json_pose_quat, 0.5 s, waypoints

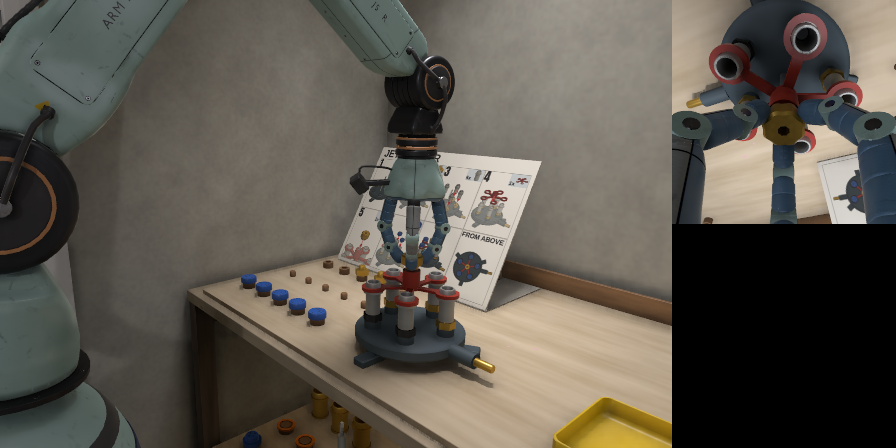R 474 -47 156, -1 0 -100, 76 65 -1, 25, tips 0 -20 146, 18 10 146, -18 10 146. Camera -91 -538 379, 63 74 -23, 76 -65 0
{"arm": {"position": [0.474, -0.047, 0.156], "rotation": [0.003, -0.420, -0.908, 0.002], "gripper": 0.025, "thumb": [0.000, -0.020, 0.146], "index": [0.018, 0.010, 0.146], "middle": [-0.018, 0.010, 0.146]}}

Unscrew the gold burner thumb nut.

{"arm": {"position": [0.475, -0.047, 0.157], "rotation": [0.003, 0.079, -0.997, -0.001], "gripper": 0.010, "thumb": [0.000, -0.006, 0.140], "index": [0.000, -0.001, 0.136], "middle": [-0.001, 0.001, 0.136]}}
